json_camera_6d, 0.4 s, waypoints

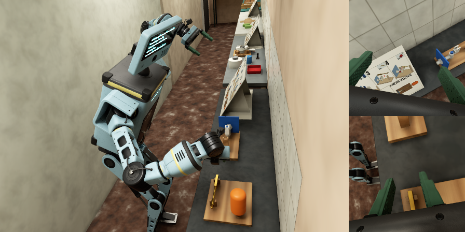R 188 185 1155, 25 40 88, 96 2 -28, 41. L 166 -386 1481, 79 61 -12, -61 74 -27, 110. Base. Camera 887, -13 -86 -50
{"right": {"position": [0.188, 0.185, 1.155], "rotation": [0.128, -0.915, 0.383, 0.961, 0.018, -0.277], "gripper": 0.041}, "left": {"position": [0.166, -0.386, 1.481], "rotation": [0.071, -0.286, -0.956, -0.614, 0.743, -0.267], "gripper": 0.110}, "base": [0.000, 0.000, 0.000]}

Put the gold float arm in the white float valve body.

{"right": {"position": [0.166, 0.256, 1.101], "rotation": [0.129, -0.915, 0.382, 0.961, 0.019, -0.277], "gripper": 0.036}, "left": {"position": [0.166, -0.386, 1.481], "rotation": [0.072, -0.285, -0.956, -0.613, 0.743, -0.267], "gripper": 0.110}, "base": [0.000, 0.000, 0.000]}
